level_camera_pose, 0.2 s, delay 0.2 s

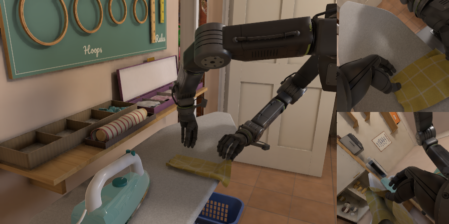R 195 441 873, -54 62 -57, -35 -78 -51, 16, tips 13 25 105, 18 54 105, 3 53 105, -11 54 102, -23 55 92. L 74 431 973, -16 85 -51, -37 -53 -76, 28, tips 12 -19 104, 18 -60 105, 3 -59 106, -11 -60 102, -23 -62 92. Base. Camera 1366, 0 30 95, 100 0 0
R549610468446562443465422449016t500500500i500500500m500500500r500500500l500500500 L519608493484585449463447424028t500500500i500500500m500500500r500500500l500500500 B500500500

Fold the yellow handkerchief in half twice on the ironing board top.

R549611469446562443465422449007t500506500i500496501m500496501r500494500l500495500 Ll500501500
